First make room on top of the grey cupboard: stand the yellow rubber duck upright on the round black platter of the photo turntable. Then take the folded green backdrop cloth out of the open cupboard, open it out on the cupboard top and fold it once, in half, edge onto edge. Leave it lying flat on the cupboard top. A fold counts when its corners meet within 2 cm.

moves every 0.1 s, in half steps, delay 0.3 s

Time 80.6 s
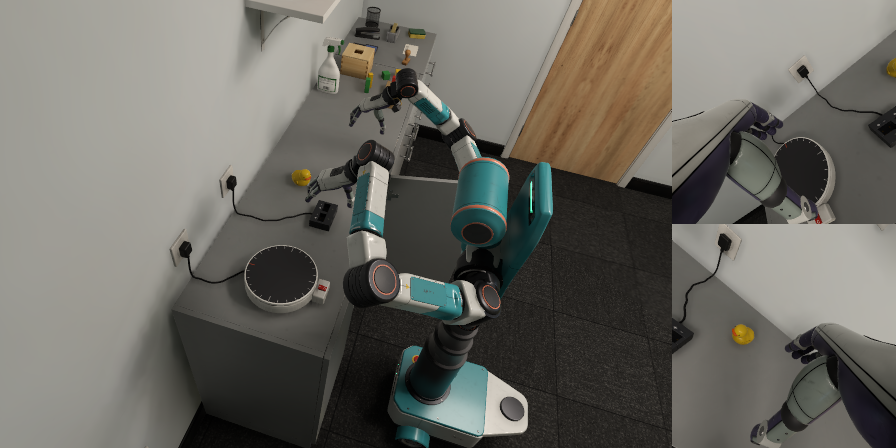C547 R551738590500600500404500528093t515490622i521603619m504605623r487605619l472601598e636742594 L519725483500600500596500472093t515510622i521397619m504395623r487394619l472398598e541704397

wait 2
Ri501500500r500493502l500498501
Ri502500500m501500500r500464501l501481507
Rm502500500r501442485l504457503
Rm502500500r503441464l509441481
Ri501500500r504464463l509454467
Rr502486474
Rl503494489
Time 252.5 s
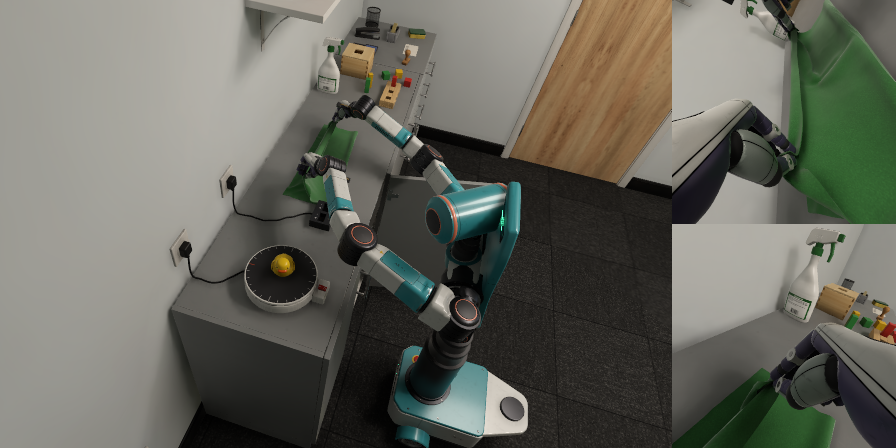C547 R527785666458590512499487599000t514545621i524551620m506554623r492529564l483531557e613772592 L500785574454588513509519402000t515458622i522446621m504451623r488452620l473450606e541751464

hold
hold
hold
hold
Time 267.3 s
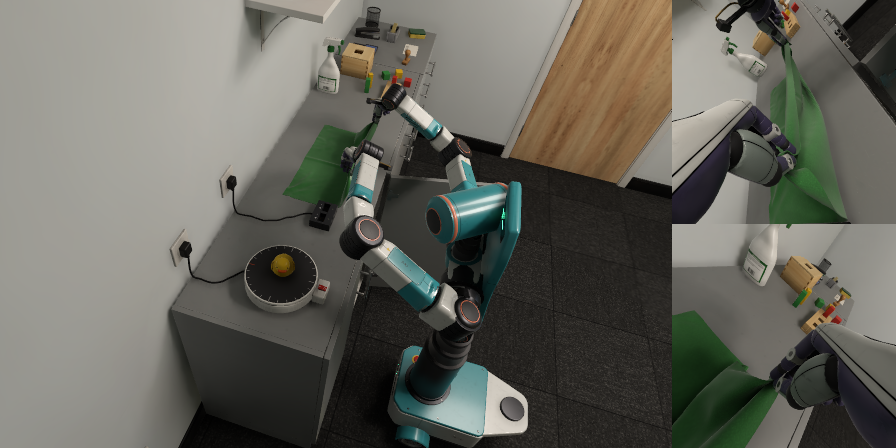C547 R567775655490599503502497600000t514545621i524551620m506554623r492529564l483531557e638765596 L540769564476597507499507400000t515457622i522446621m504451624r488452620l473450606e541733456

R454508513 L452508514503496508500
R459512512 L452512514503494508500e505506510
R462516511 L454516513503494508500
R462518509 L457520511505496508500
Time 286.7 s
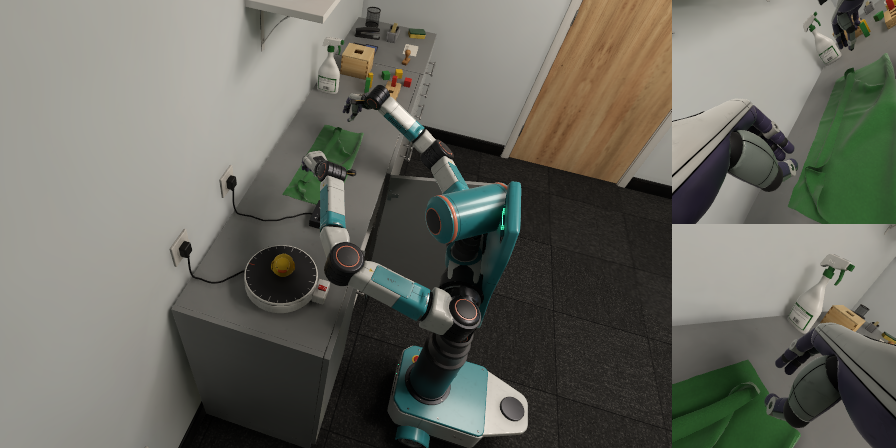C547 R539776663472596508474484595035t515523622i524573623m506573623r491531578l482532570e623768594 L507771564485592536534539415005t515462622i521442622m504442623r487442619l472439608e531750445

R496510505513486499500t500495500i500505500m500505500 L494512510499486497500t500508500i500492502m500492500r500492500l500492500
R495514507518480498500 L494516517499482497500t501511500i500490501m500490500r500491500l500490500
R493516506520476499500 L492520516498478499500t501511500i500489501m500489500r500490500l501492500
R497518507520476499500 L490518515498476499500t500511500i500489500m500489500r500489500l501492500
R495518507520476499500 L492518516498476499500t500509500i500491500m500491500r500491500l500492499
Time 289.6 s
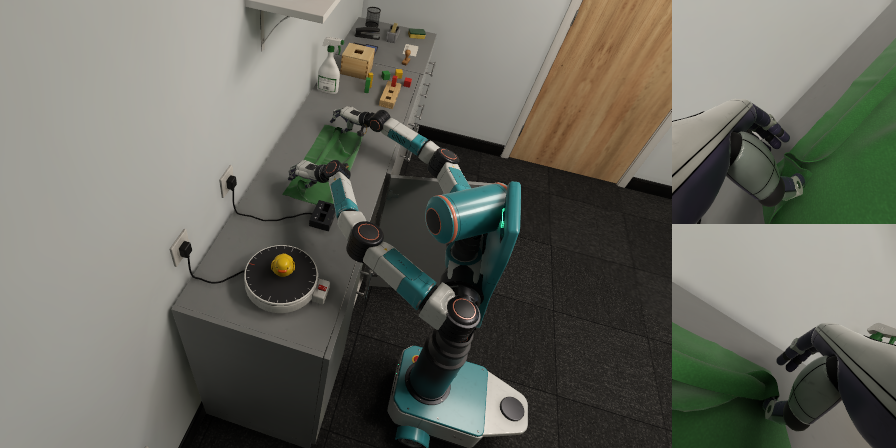C547 R530796671458585531431448550045t515518622i524578623m506578623r491531578l482532570e631777595 L495797579472594520576535445045t515482622i521422623m504422623r487422619l473421607e548760475

hold
Rt500503500i500496500m500498500 Lt500496500i500502500m500503500r500502500l500502500
R501498498t500506500i500493500m500495500 Lt500493500i500505500m500506500r500505500l500505501
Rt500506500i500493500 Lm500506500r500505500
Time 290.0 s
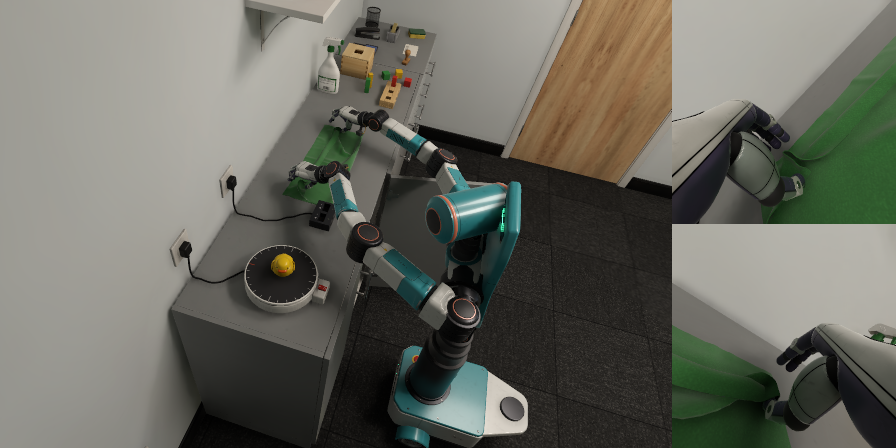C547 R529796671458585531431448550045t515518622i524578623m506578623r491531578l482532570e629778595 L495797578472594520576535445045t515482622i521422623m504422623r487422619l473421607e548761474

Ri500492500m500495500 Lt500495500i500504500m500506500r500505500l500507501
Rt500504500i500492500m500495500 Lt500496500i500503501m500506500r500505500
Rt500504500i500492499m500495500 Lt500496500i500503500m500506500r500505500l500503500
Rt500504500i500493499m500495500 Lt500495500i500505500m500506500r500505500
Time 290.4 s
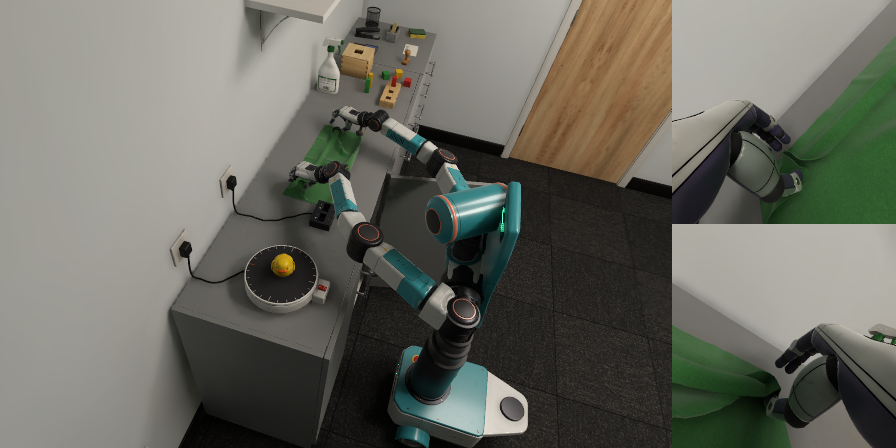C547 R528796671458585531431447550037t515522622i524573623m506574623r491531578l482532570e629778595 L495798579472594520576535445036t515478622i521426623m504426623r487426619l473424607e548761475

Rt500504500i500495499m500495500 Lt500495500i500508500m500506500r500505500
Rt500505500m500495500 Lt500495500m500506500r500505500
Rt500505500m500495500 Lt500495500i500507499m500506500r500505500l500495500
Rt500505500m500495500 Lt500495500i500505499m500506500r500505500
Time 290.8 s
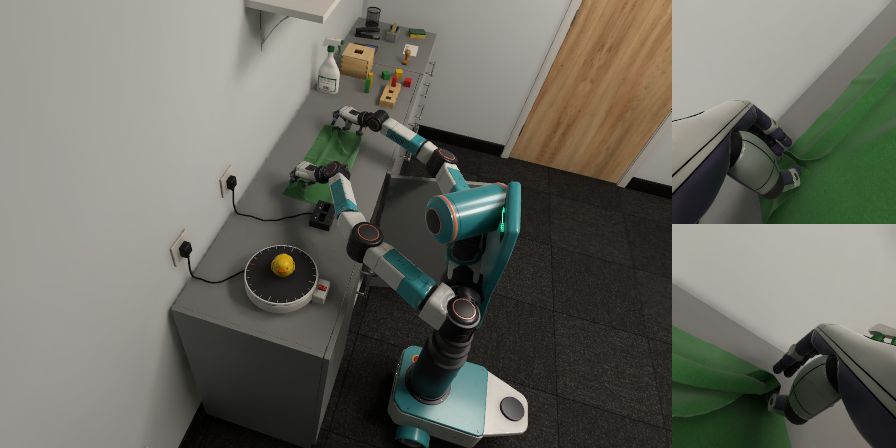C547 R529796671458585531431448550023t515527622i524562623m506568623r491531578l482532570e629778595 L495798579472594520576535445024t515472622i521431623m504435623r487433619l473430608e548761475

Rt500505500m500495500 Lt500495500i500505499m500506500r500505500
Rt500505500m500495500 Lt500495499m500506499r500505500
Rt500505500m500495500 Lt500495500i500501500m500506500r500505500
Rt500505500m500495500 Lt500496500i500503500m500506500r500505500
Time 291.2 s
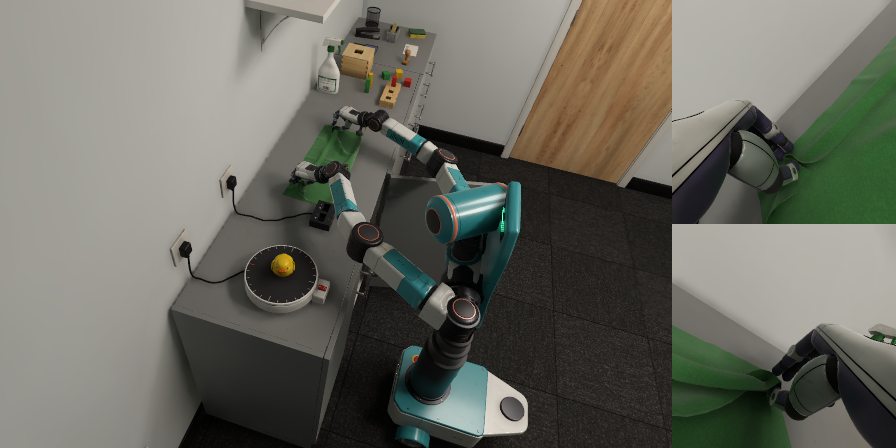C547 R529796671458585531431448550012t515533622i524559622m506561623r491531578l482532570e629778595 L495798579472594520576535445009t515465622i521440622m504443623r487439619l473426608e548761475

Rt500505500i500505501m500495500 Lt499496500i500504499r500505500
Rt500505500m500495500 Lt499494499i500504499r500505500
Rt500505500m500495500 Li500504499r500505500
Rt500506499m500494499 Lt500498499i500504499
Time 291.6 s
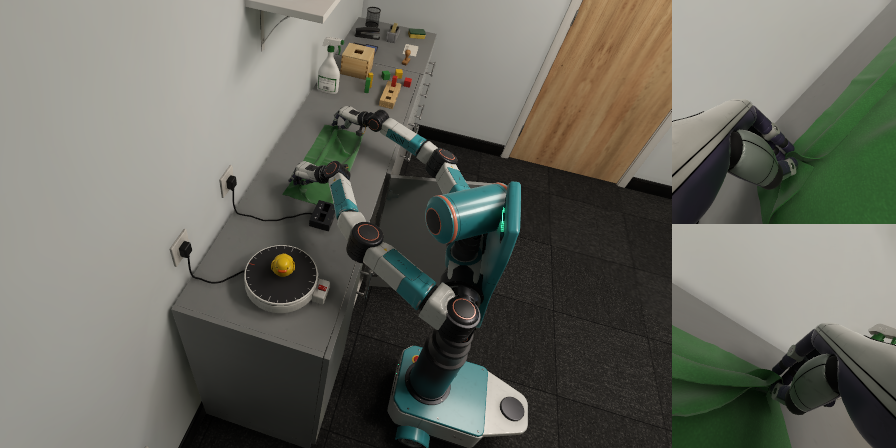C547 R529796671458585531431448550003t515539622i524559622m506555623r491531578l482532570e629778595 L495798579472594520576535445000t516461623i521443622m504449624r487446620l472425608e548761475

Rt500507499 Li500504499
Rt501518491i499492498m498489494r500500498l501500499 Li500504499
Rt504533480i498483495m497481489r500499496l501499497 Li500504499
Rt507542469i497478492m496475483r500499496l502499496 Li500504499
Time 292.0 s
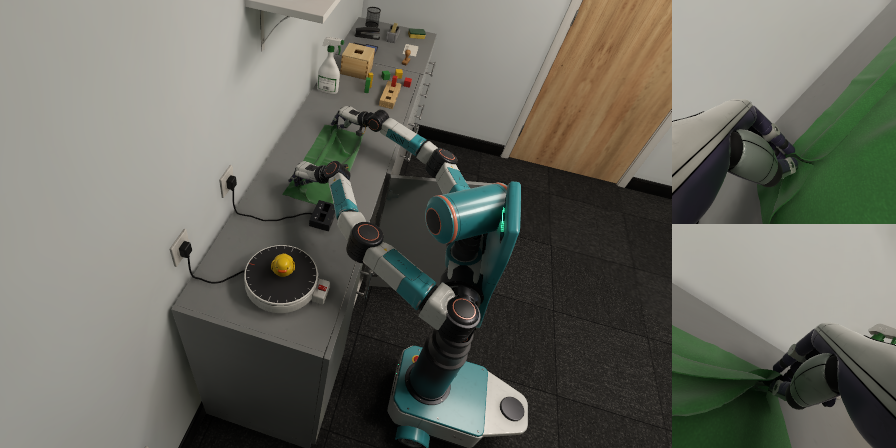C547 R529796671458585531431448550002t515541624i524564623m507552624r491531578l482532570e629778595 L495798579472594520576535445000t515461623i521445621m504449625r487451620l472425608e548761475

Rt505538472r500499496l502499496 Lt501489496m501505498
Rt504536473m497478485r500499496l502500496 Lt503473487i499512495m501510495l500501500
Rr500499496l501500496 Lt506460475i498519491m501514492l500502500
Rm497483488r500499496l501499496 Lt507457471i497522489m502516491l500502500
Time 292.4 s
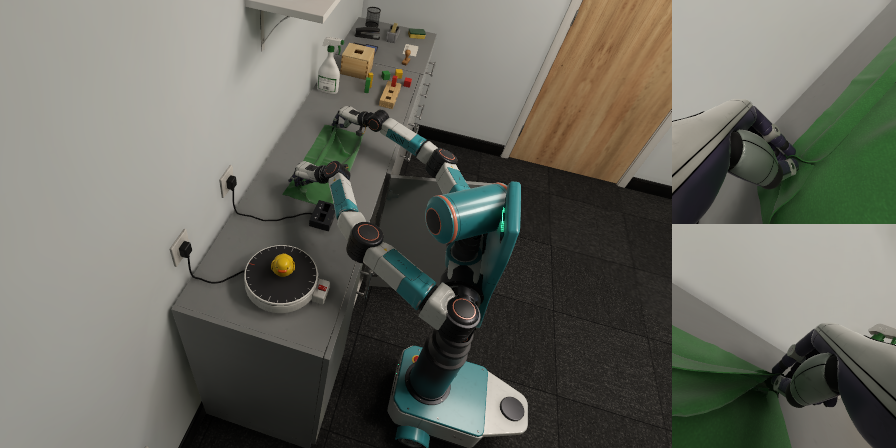C547 R529796671458585531431448550000t519547621i524558622m506549623r492531575l482531567e629778595 L495798579472594520576535445000t515462623i521448620m504450624r487452620l472425608e548761475

Rr500499496l501499496 Ll500504500
R499498497r500499496 Li497523488l500504500
Rr500499496 Lt507458471l501504500
R501498498r500500496l500501499 Lm502515491l501503500
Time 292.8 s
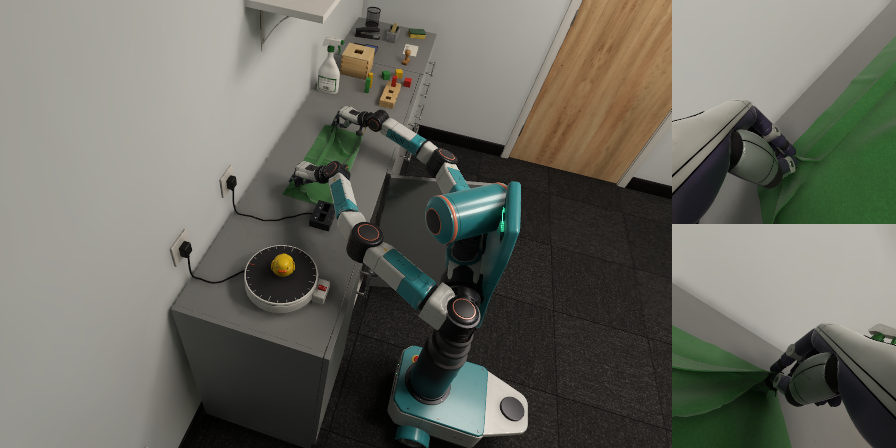C547 R529796671458585531431448550000t520549620i527559622m506544621r492529571l483531562e629778595 L495798579472594520576535445000t515460622i522448620m504450624r487452620l472427608e548761475

R501496496r500500496l500501499 L501500498l500503500
Rl500501499 L501502498
Rr500500497 Ll500502500
hold
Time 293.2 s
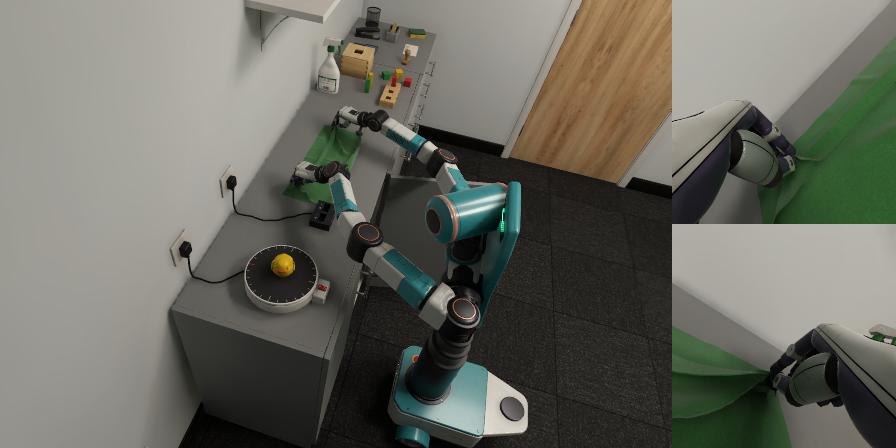C547 R528796671458585531431448550000t520549620i527559622m506544621r492528567l484530558e629778595 L495798579472594520576535445000t515459622i522448620m503450624r487452620l473432608e548761475

R501498498 L502500501l500502500
R501498496
L500502500l500502500
R501498498
hold
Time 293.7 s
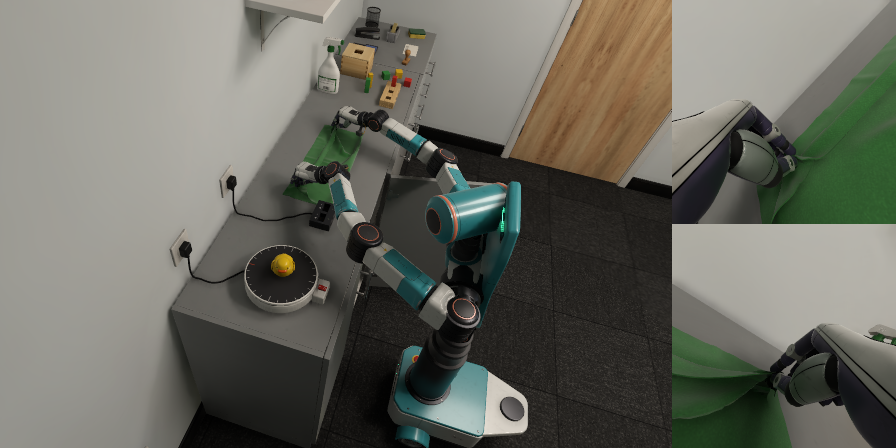C547 R528795670458585531431448550000t520549620i527559622m506544621r492528565l483531557e630777595 L495798579472594520576535445000t516459622i522448620m504450624r487452620l472435608e548761474

R501498498 L503500499l501501500
hold
R501498498 Ll500502500
hold
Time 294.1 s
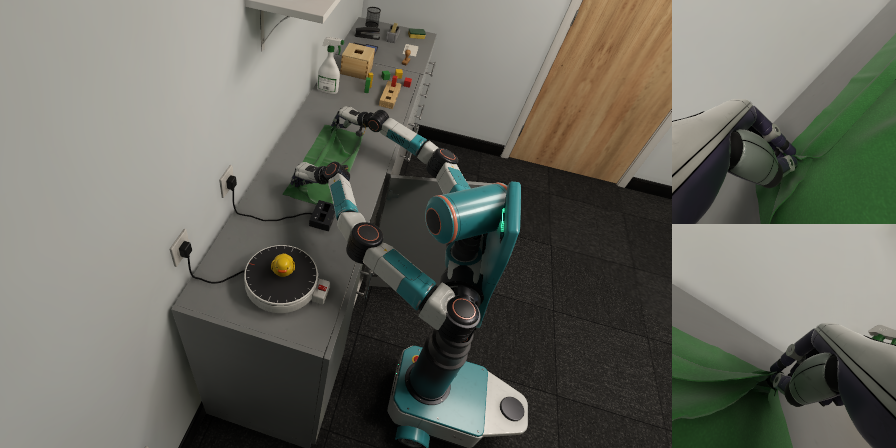C547 R528795670458585531431448550000t520549620i527559622m506544621r492528565l483531557e630777595 L495799579472594520576535445000t516459622i522447620m504450624r487452620l472437608e548761475

Ll500502500
R503496499 L501496498
R507482498497500497500 L507478492498500499500l500502500
R511464498495500492500 L514460486
R516454498493500491500 L520450482498502499500l500502500
R519454496493500491500 L522448481499502497500l501502500
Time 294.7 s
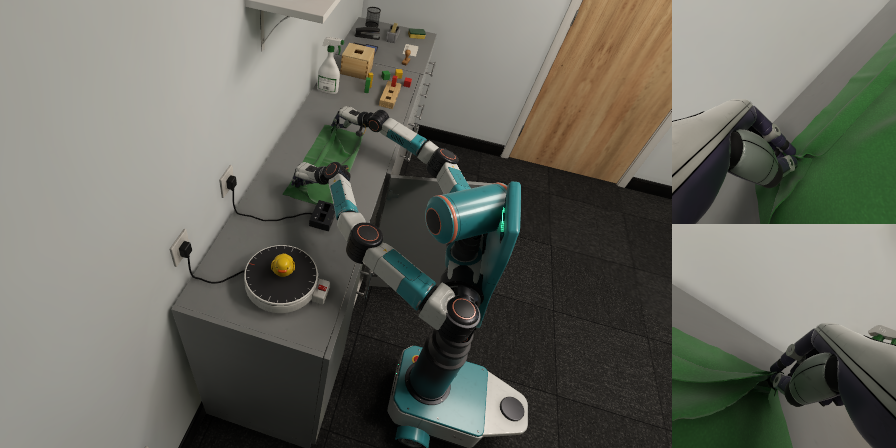C547 R529795670458585531431448550000t520549620i527559622m506544621r492528565l483531557e631777595 L495799578472594520576535445000t516459622i522448620m504450624r487452620l472439608e548761474

R526456495493500491500 L529450479497500497500l501503500
R533456493493500491500 L536452478497500497500
R537458493493500491500 L543454478497500497500l500502500
R540460492494500489500t505530477m499494495e516476502 L547458477497500497500
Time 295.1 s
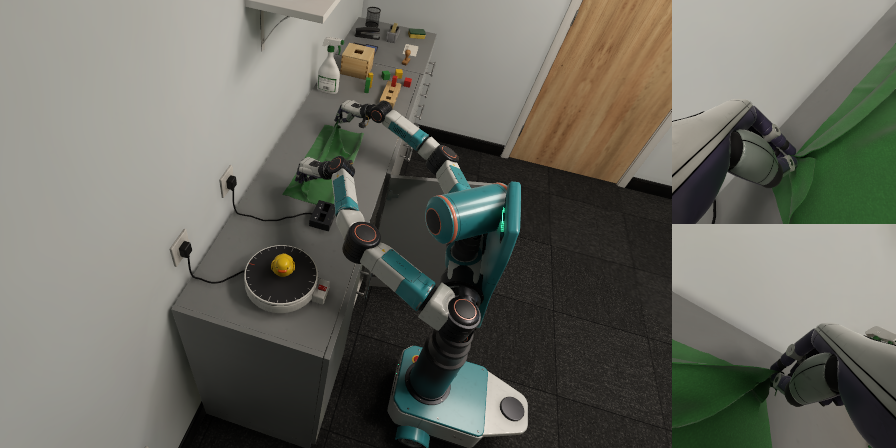C547 R532787669464589527428455553000t520549620i527559622m506544621r492528565l483531557e630774595 L499789575473594520576533444000t516459622i522448620m504450624r487452620l472442608e544755470

R542460491494500489500t506528479i493479492 L548458476497500497500l500502500
R541460488493500491500 L547460477497500497500
R536468490494500493500m499494496 L539466481498500495500l500502500
R528476494496500494500t506527480i491479492 L531474486
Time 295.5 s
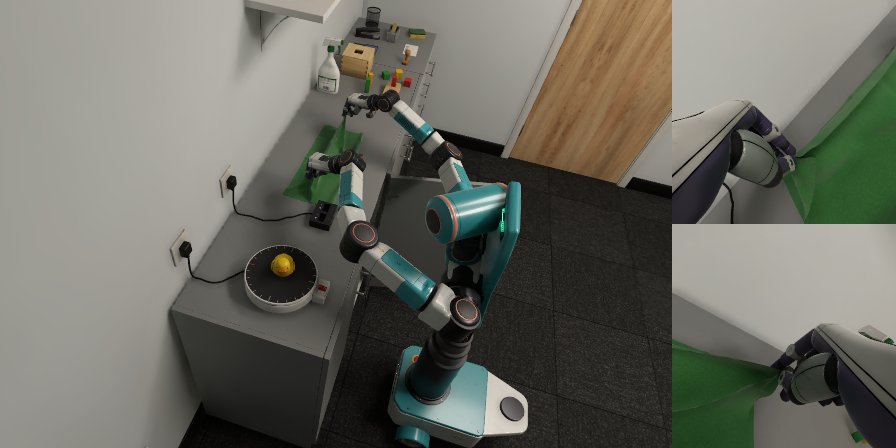C547 R540778668471593522425463555000t516557616i527559622m504534614r492528565l483531557e632769596 L508779570475595518577531444000t516459622i522448620m504450624r487452620l473444607e542748464

R515486495497500497500 L518486492l500502500
R505492498 L504494495
Ll501502500
hold
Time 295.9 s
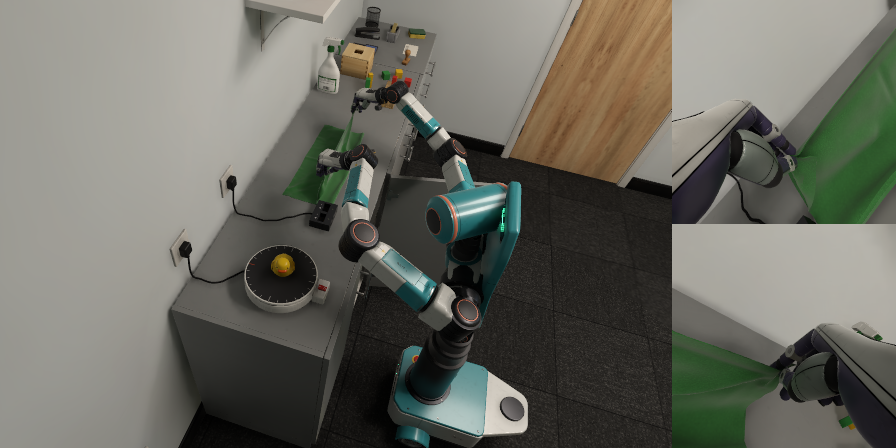C547 R548771666476595518423470556000t516559616i529558622m504535615r492528565l483531557e635766596 L518772566477596516577528443000t516459622i522448620m504450624r487452620l472446607e541743461

Ll500502500
hold
hold
Ll500501500
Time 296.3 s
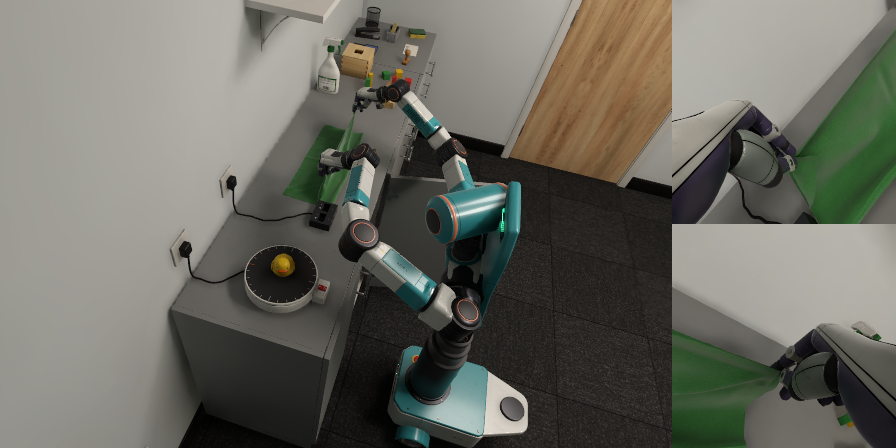C547 R549770665476596517423471557000t515560616i528557622m504535615r492528565l483531557e635766596 L518771565477596516578528443000t516459622i522448620m504450624r487452620l473448607e541743461

R493502502 L493502502l501502500
R474510507 L474508507500502500500
R456518513500502500500 L457516511e502510507
R449522515500504500500 L447520514501502503500l500501500
R449522515 L449522515503504503500
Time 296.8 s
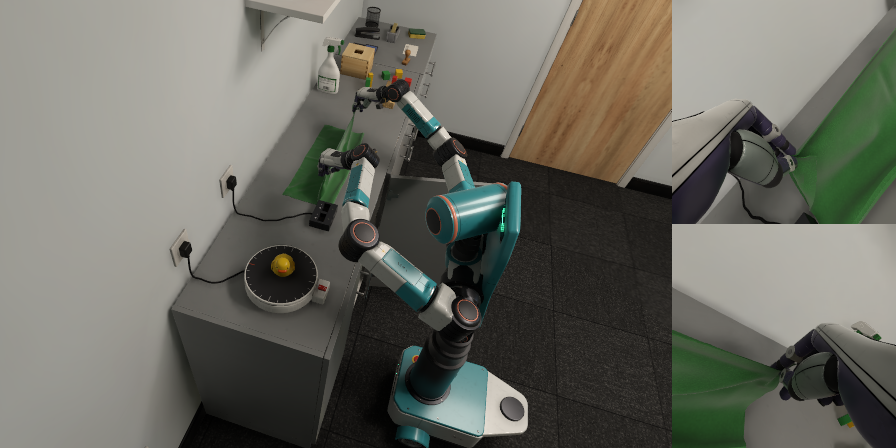C547 R548771665476596517423470557000t515560616i528557622m504535615r492528565l483531557e635766596 L517771566477596516578528443000t516459622i522448620m504450624r487452620l473450606e541743461

R454526514502504501500 L452526514
R456532513502506501500 L453530512501504503500
R459538512504506501500 L457536511501504503500
R464538510504504501500 L462538511501504503500
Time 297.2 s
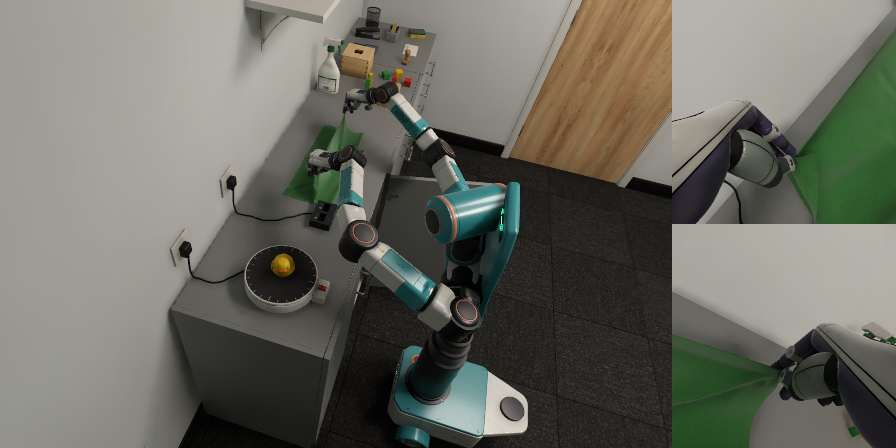C547 R538775669476596517424471558000t515560616i528557622m504535615r492528565l483531557e622767594 L507775569477596517576529442000t516459622i522448620m504450624r487452620l473452606e541747463

R471538508501504503500 L469536509
R478534507501504503500 L476534506502502501500
R483530504502504501500 L483530504
R486528503502504501500 L486528503502502501500
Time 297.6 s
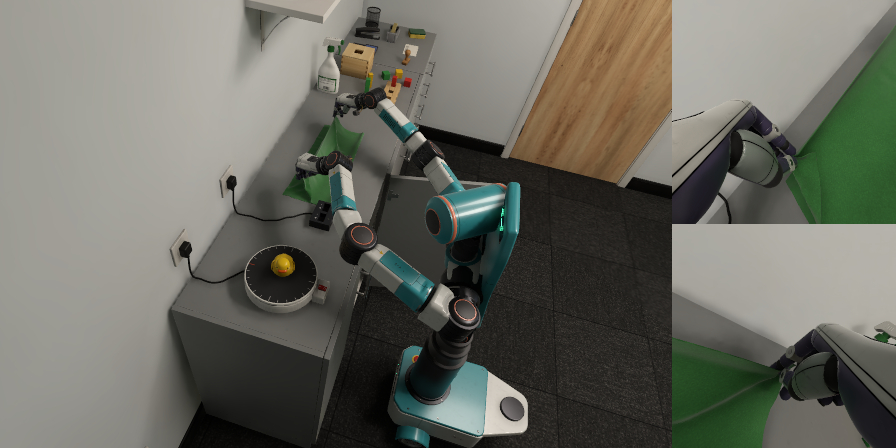C547 R528784671476595520426469560000t515560616i528557622m504535615r492528565l483531557e612768592 L497783572476595518574530440000t516459622i522447620m504450624r487452620l473452606e542753467

R490528503502504501500 L489526502e502512501
R491522501 L491522501500502500500e503506503
R496510500
hold
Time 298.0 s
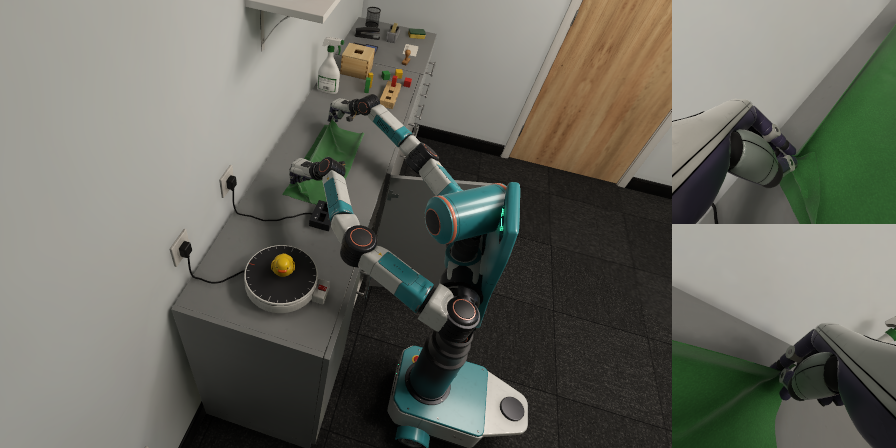C547 R524791673476595521428468562000t515560616i528557622m504535615r492528565l483531557e608770591 L492790573476595520573531439000t516459622i522447620m504450624r487452620l473452606e542758468

R502498501 L500498500
hold
hold
hold
